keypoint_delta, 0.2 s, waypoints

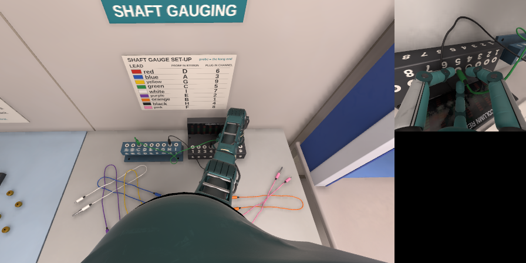R 104 780 452, -43 88 21, -76 -47 45, 26, tips 0 -21 152, 18 11 152, -18 11 153. Base. Camera 1728, 0 83 56, 100 0 0

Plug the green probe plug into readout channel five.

R484492507530509489518515494t500501500i500499500m499500500 B500500500
